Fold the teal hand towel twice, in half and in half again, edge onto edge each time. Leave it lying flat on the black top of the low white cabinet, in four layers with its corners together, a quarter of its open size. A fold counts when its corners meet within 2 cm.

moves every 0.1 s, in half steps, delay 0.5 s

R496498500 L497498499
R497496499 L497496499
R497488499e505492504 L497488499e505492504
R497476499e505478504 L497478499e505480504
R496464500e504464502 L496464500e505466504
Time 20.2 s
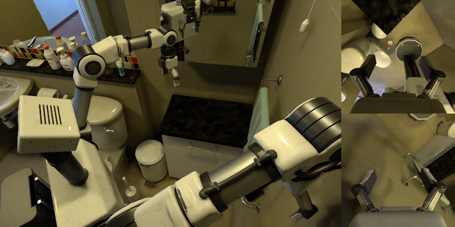C547 R544613294500600500450500587096e477595272 L487654448500600500550500413096e418598409

R496454500e505458504 L496454500e505460504
R496444500e507456507 L496444500e505456504
R496438500e512456511 L497440499e507456503
R497446499e510458508 L497446499e507458503
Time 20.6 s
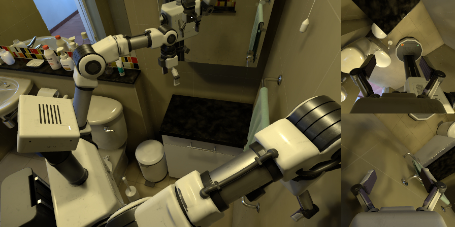C547 R544611294500600500450500587096e477593272 L487652448500600500550500413096e418596409

R497452499e506458506 L497452499e507458503
R497454499e505456504 L497454499e505458504
R496452500e505456504 L497452499e505458504
R496454500e505456504 L497454499e505458504
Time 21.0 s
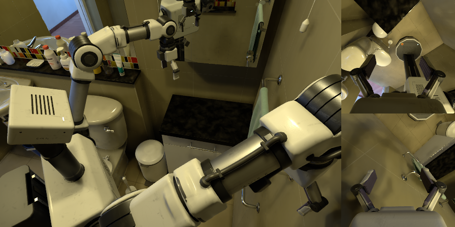C547 R544601294500600500450500587096e478584273 L487642448500600500550500413096e418587409

R496454500e505456504 L496454500e505458504
R496452500e505456504 L496454500e505458504
R497454499e505456504 L496454500e505458504
R497454499e505456504 L497456499e507458503
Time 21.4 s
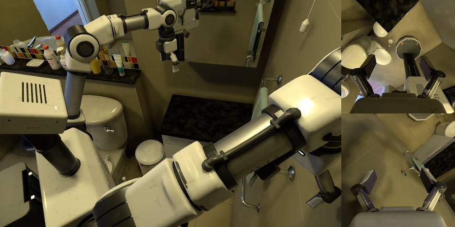C547 R544591294500600500450500587096e478575273 L487632448500600500550500413096e418578409

R497452499e506456506 L497452499e507458503
R496452500e505456504 L497452499e507458503
R496452500e505456504 L497454499e505458504
R496454500e504456502 L496456500e505458504
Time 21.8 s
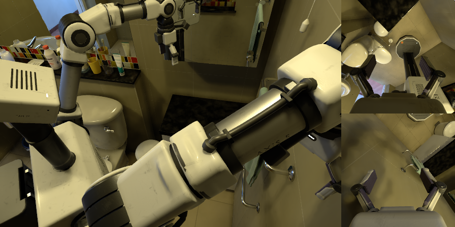C547 R544582294500600500450500587096e478566273 L487623448500600500550500413096e418569409

R496454500e505456504 L496456500e505458504
R496454500e505456504 L496454500e505458504
R497456499e504456502 L497456499e507458503
R497466499e501454497 L497466499e507458503
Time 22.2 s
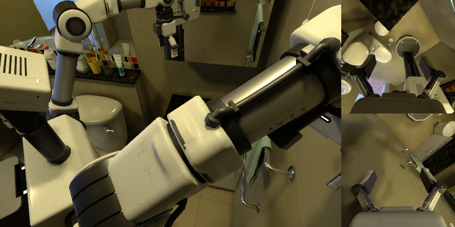C547 R544573294500600500450500587096e478557273 L487614448500600500550500413096e418560409

R496478498e501468497 L497478499e507472503
R494490499
R496496500
hold
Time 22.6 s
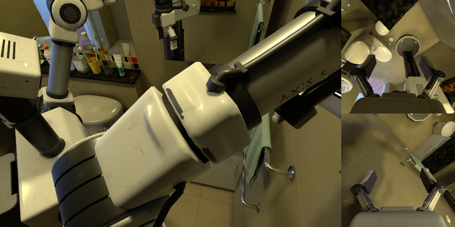C547 R544564295500600500450500587096e478548273 L487606448500600500550500413096e418551409

hold
hold
R495500503502502499489 L499498498499500498493
R500520522507514500500 L513502491495496496500
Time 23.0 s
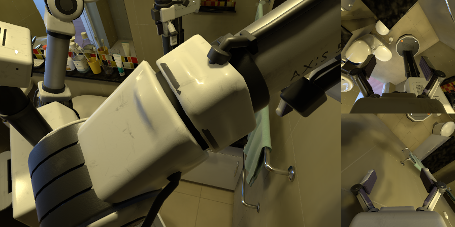C547 R544562294500600500450500587096e477543272 L487603448500600500550500413096e418547409

R505540544513528501478 L532508484491490494488
R509554558516536502500 L545514481490488492500
R511556562518536503490 L549516480487488491494
R510556560520536501500 L546516480487488491500
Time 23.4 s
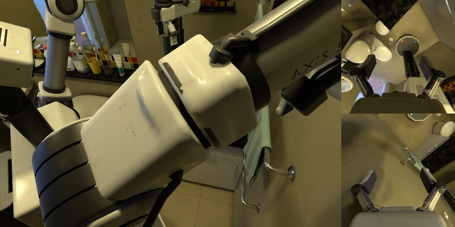C547 R544562295500600500451500587096e477543272 L487603448500600500550500413095e418547409

R507554559520538501489 L544514476487488491494
R505554559520538501500 L541512476489488490500
R504552557522536500489 L543512477488488489494
R506550553523536502500 L544514479488488489500
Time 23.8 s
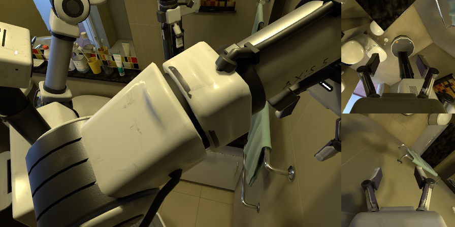C547 R546572305500600509470491595064e477543272 L496606445504600494555492417076e424550410

R506548553524536504500 L544514479487486491495
R506548551523534506500 L544514479487488491500
R507546548523532506500 L543514477489488490496
R505546544526532507500 L543514477489488490500
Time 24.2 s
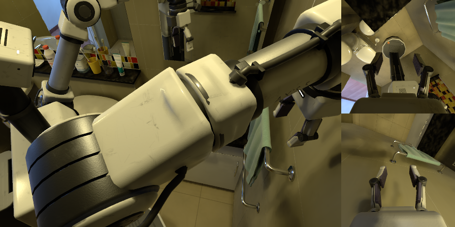C547 R549583316502598522494479598042e476543272 L505608440511599487561483423063e429553410

R503544541526532507497 L541512476489488490496
R503542538526532507500 L540512477489488490500
R505540537527532509500 L540512477489488490496
R504538536528530510500 L539514480487490491500
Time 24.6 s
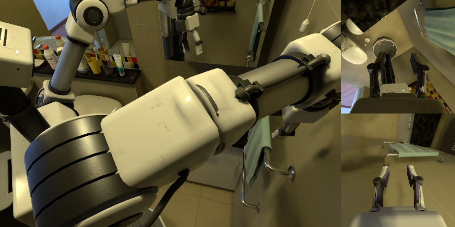C547 R551593326505594535518465592042e476543272 L514612436517596480566474430054e434557410

R501538535528530510500 L541512478487490491496
R500536533528528510500 L540514477489488490500
R498532530528528510500 L540512477489488490500
R496528527529528512500 L537512476489488490500
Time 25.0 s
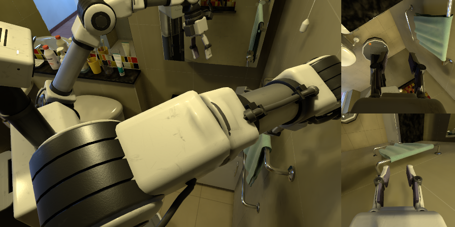C547 R552602334509587549538452579039e478544270 L523614431524594475570465438046e439560410

R496524527530526514500 L539512475489488490500
R495522525531524515500 L538514473490488492500
R494520523531524515500 L539514475490490492500
R491516520531522515500 L540512474489490490500
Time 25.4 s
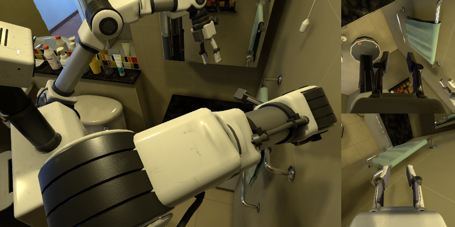C547 R553609341514578562556443560039e480545268 L532617427531590470573457446042e443564409

R489514519531522515500 L539514472487488491500
R486512516530520514500 L537512472487488491500
R489512512528520513500 L535512473490490492500
R491512508524520511500 L535512473492490491500
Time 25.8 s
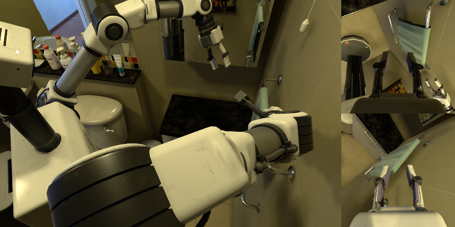C547 R553614346518565574571439537039e482547265 L540620422538586466574450455042e447568408

R493516504520520509500 L535512473490490492500
R496518500515520505500 L535512473491492494500
R498518497512520504500 L534512471493492493500
R501518490507520500500 L532512472494494494500
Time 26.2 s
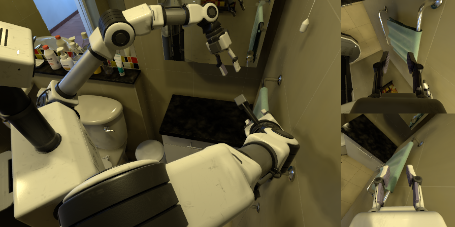C547 R551617349523552582580442514039e484548263 L549623416544582463575443465042e451572406

R500520486502520499500 L529510472494494494500
R503522482499520498500 L528510470495494496500
R504524481496520498500 L528510470495494496500
R504526481496520498500 L528510470495496496500
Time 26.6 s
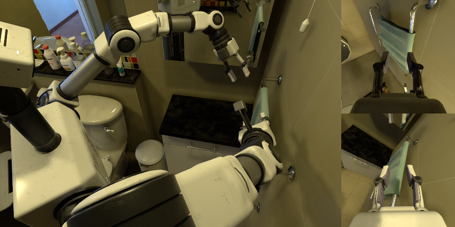C547 R551621349532543584583445496039e486549261 L557626410550578461574439472042e455576404

R504524481495520496500 L528510473495496496500
R501514487496514498500 L517504482
hold
R496498500
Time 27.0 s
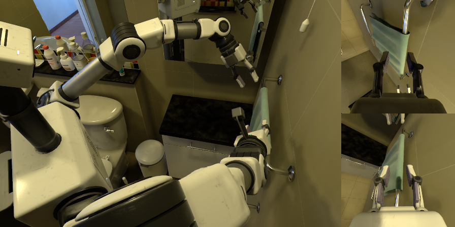C547 R552626346544543579582444485039e487550260 L563628404553575461574436477042e459581402

hold
L494498502
hold
hold
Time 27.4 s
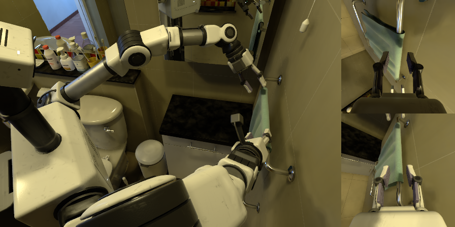C547 R554629343551544574579443479039e487550261 L568630400555574460573435480042e461585401

R494498502
hold
hold
hold
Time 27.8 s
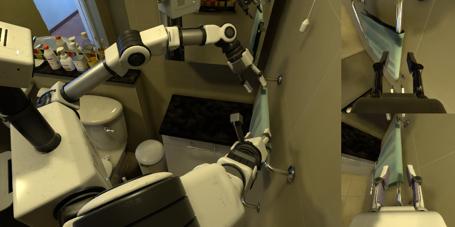C547 R553629343551544574579443479039e487550261 L568630400555574460573435480042e461585401

hold
hold
R511516498 L507518493502498499500
R524532497 L520534487503496498500
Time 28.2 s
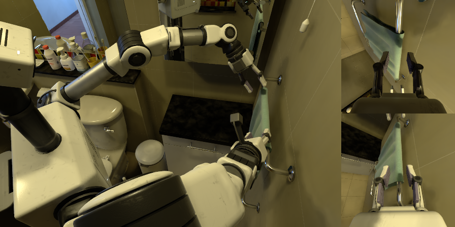C547 R553629343551544574579443479039e487550262 L568630400555573460573435480042e461585401

R530540495 L529542482503496498500
R527538494 L528538484
R517526494 L518528491502498499500
R507516496 L508518495
R499506498 L499506498
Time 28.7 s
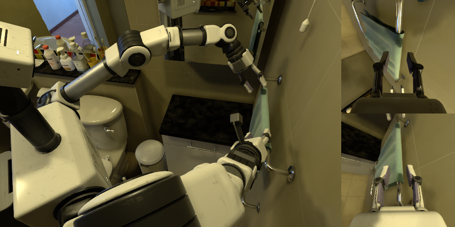C547 R554631343551544574579443479039e490552261 L569631400555574461573435480042e463588400

R496504500 L494502499
L496500500
L496502500500500500497
hold
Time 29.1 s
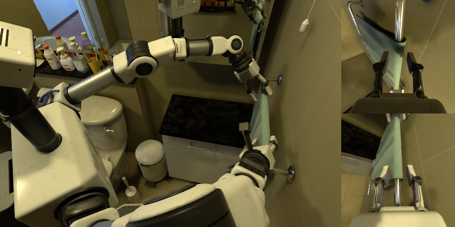C547 R560638342551544574579443479039e496556261 L575639397556574463573435480042e466595400

R497498499500500500478 L493500500500500500477
hold
hold
hold
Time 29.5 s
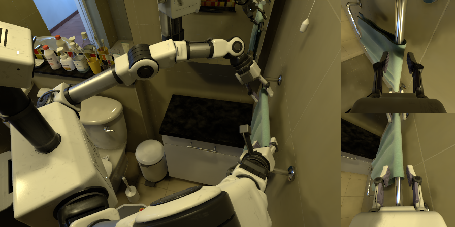C547 R560639342551544574579443479039e497557261 L576639397557574463573434480041e467597400

R496496500501500497490 L490496499499500498490
R491490501501500497490 L487490501499500498490
R485482503500500500490 L481484503500500500490
R481474503 L474476505
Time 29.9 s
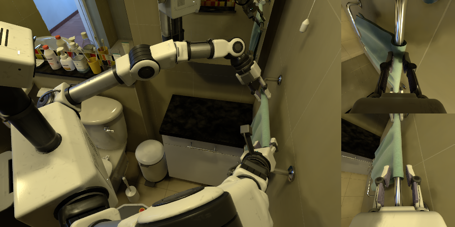C547 R561639342551544574579443479020e497557261 L576640397556574464573435480020e467597400

R474468505 L468468506
R470460505 L464462507
R470462505 L461458506
R482478502501502497495 L467468504
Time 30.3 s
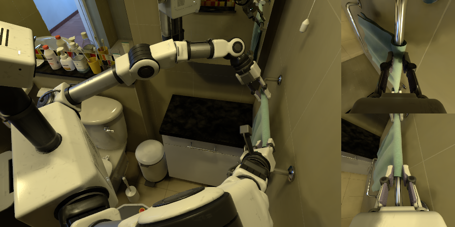C547 R561639342551544574579443479019e496556261 L576640397557574463573434480019e466595400

R497494502500500500495 L490494499500500500495
R510494501503498505500 L507496503497502499495
R509484499505498508500 L506484506494504499500
R501470497508498512500 L494468506494506499500
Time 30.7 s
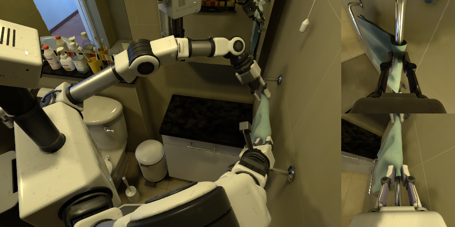C547 R558634342551544574580443479009e491552261 L573636398556574464573435480012e463587398

R491462497510498515490 L483456506493506497500
R488462496510496515500 L480458506493504497500
R493470497508498512500 L486466504493504497490
R499484498505498508500 L495484503
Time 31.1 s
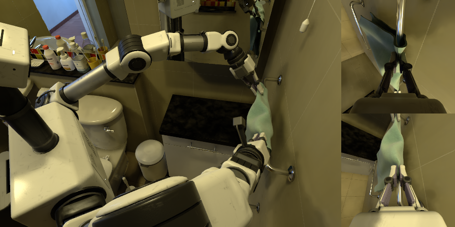C547 R557632343550544575581445478005e491552260 L571633398557573463573434480005e463588400

R503496501 L499496503
hold
hold
hold
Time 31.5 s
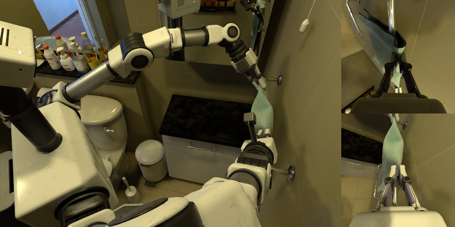C547 R556625342545544578586454477004e489552255 L570626399556571458571432481005e463588402

hold
hold
hold
hold
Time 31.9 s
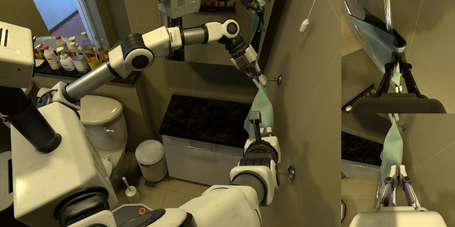C547 R558625342543544579587457477004e489553254 L571625400556571456571432481004e463588403

hold
hold
hold
L490496499
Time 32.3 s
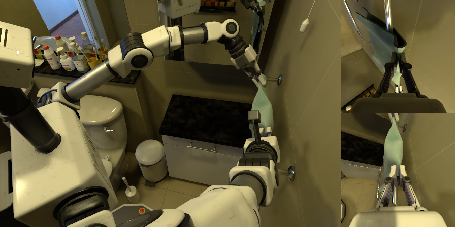C547 R557624342543543579587456477004e489553254 L570625399556570456571432481004e463588403

R491498501 L488496500
R491498501 L488496500
hold
R494498502
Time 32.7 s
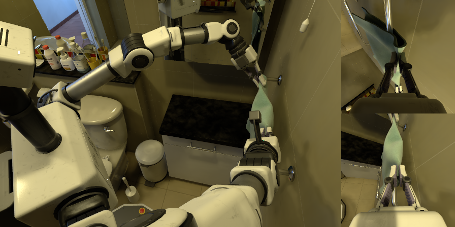C547 R558624342543544579587456477004e489553254 L571625399556570456571432481004e463588403

hold
hold
hold
L493498500
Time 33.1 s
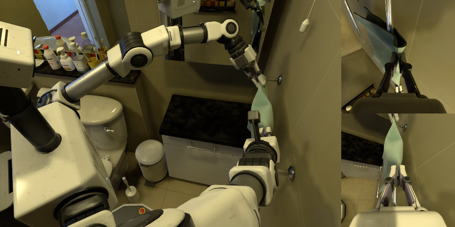C547 R557624342543544579587456477004e488553254 L570625399556570456571432481004e462587402

hold
hold
hold
hold
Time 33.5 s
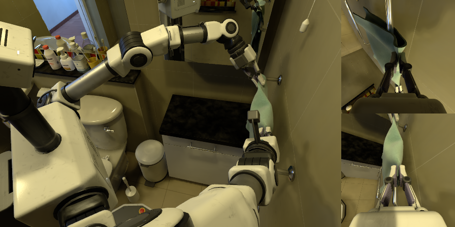C547 R557624342543544579587456477004e488553254 L570625399556570456571432481004e462587402

hold
hold
hold
hold
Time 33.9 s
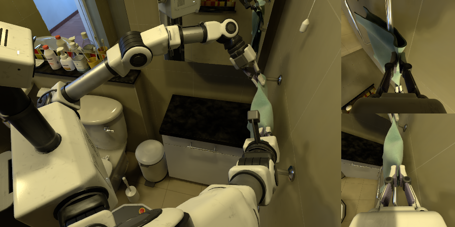C547 R557624342543544579587456477004e488553254 L569625399556570456571432481004e462586402

hold
hold
hold
hold
